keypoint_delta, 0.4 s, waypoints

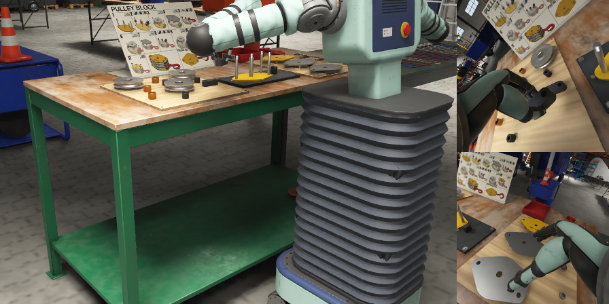R 447 221 2038, -38 85 -36, -69 0 72, 81, tips 13 -10 103, 18 89 104, 3 90 105. L -18 287 1661, 0 100 0, 89 0 -46, 19, tips 13 -24 104, 17 -56 105, 3 -56 105. Base. Camera 1248, 0 35 94, 100 -1 0

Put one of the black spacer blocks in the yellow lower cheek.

R500500500t500500500i500500500m500500500 L524469532481499499518499500t502486496i500511497m500505498 B500500500
